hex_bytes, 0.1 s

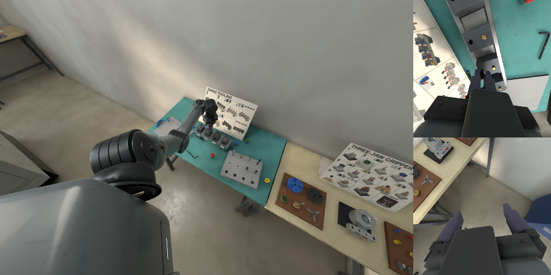R 431 695 -267, 62 79 4, 20 -11 -97, 94. L 25 800 648, -2 100 5, -87 1 -49, 12. Base. Head 76 56. Camera 1800, 0 83 56, 100 0 0

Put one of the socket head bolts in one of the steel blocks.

80080080080080080000080180081C800800800FFF800800800800800
